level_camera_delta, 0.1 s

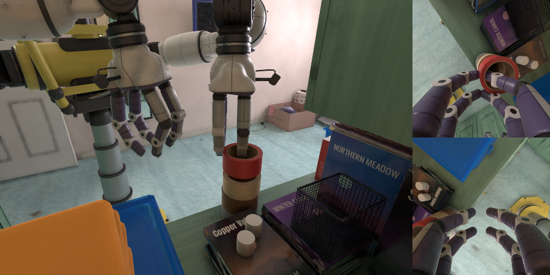R -141 259 532, 13 99 -5, -89 14 43, 26, tips 30 -26 235, 29 26 235, -29 25 234, -29 -25 234. L 60 285 548, -1 99 -13, -13 -13 -98, 5, tips 29 17 233, 29 -14 233, -29 -9 234, -29 10 234. Camera 482, -1 42 91, 100 2 0

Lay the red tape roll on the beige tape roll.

R500500500500500500501t500500500i500500500m500499500r500500500 L500509500500500500495t500481491i500529486m500532483r500468483
